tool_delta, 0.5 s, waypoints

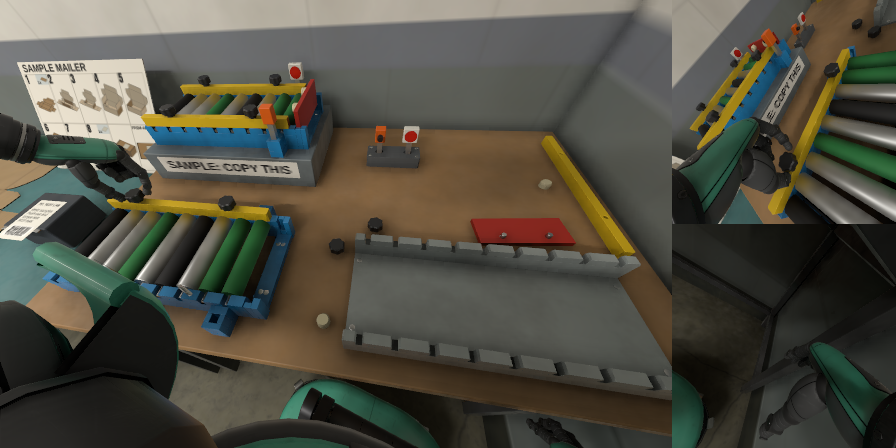R 326 646 -60, 0 100 0, 40 0 92, 96, tips 15 -12 123, 21 106 124, 4 106 125, -13 107 122, -28 104 102. L -424 302 348, 0 100 0, -70 0 -71, 14, tips 4 -27 125, 26 -68 125, 6 -45 69, -10 -41 62, -22 -41 55. Base. Head 24 42. Camera 1249, -5 77 63, 100 7 0

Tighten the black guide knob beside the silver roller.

R500500500t500500500i500500500m500500500r500500500 L500500500500500500486t511489497i490511498m500500499r500500500l500500499 B500500500 E499500
